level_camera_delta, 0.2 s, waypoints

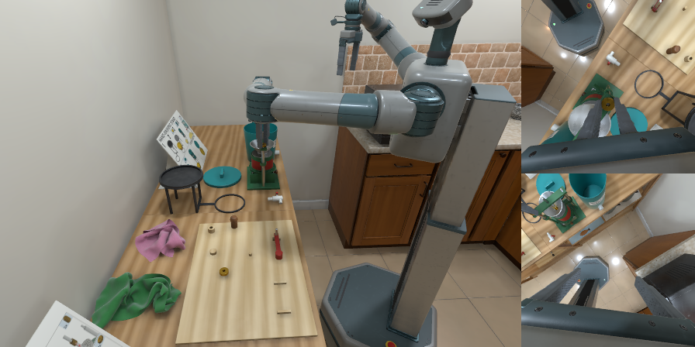R 393 257 1366, 0 100 0, 63 0 78, 128. L 5 533 1165, 0 100 0, -69 0 -72, 29. Base. Camera 771, -1 51 86, 100 1 0

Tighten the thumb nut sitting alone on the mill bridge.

R500500500500500500500 L500500499500572500471 B500500500
